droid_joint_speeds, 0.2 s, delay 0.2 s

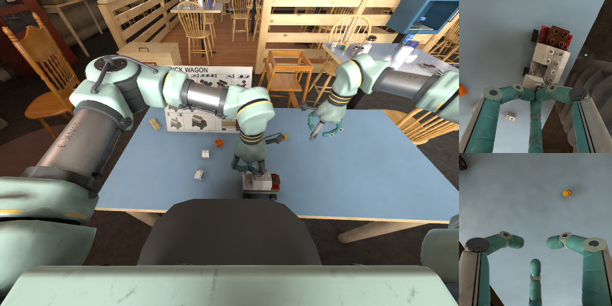R joints 102 51 -107 89 -113 98 -131, 535 -346 849, 0 0 -100, 73 -69 0, 40, tips 0 -28 133, 24 14 133, -25 14 133. L joints 97 6 -98 108 -113 93 -61, 379 -68 842, -2 -6 -100, -71 -71 6, 4, tips 0 10 132, 9 -5 132, -9 -5 132. Torso joints 254. Base. Head 0 52. Camera 101 -3 1282, 62 0 -79, 0 -100 0

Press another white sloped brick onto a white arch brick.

[0.00, 0.00, 0.00, 0.00, 0.00, 0.00, 0.00, 0.72, 0.000, 0.000, 0.000, 0.000, 0.000, 0.000, 0.000, 0.000, 0.000, 0.00, 0.00, -0.01, 0.02, -0.03, -0.03, 0.02, 1.00, 0.000, 0.000, 0.000, 0.000, 0.000, 0.000, 0.000, 0.000, 0.000, 0.000, 0.000, 0.000, 0.00, 0.00, 0.00]
